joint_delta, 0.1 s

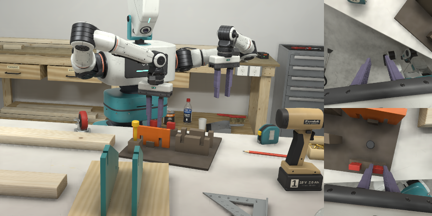R joints 122 20 -107 122 -66 70 -41, 304 -42 50, -1 0 -100, -71 -71 0, 31. L joints 113 67 -82 126 115 -107 63, 322 275 144, 0 0 -100, 0 -100 0, 46. Torso joints 285. Base. Camera 1636 -761 553, -84 47 -28, 48 88 3

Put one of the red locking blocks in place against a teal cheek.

R500500500500500500500490 B500500500
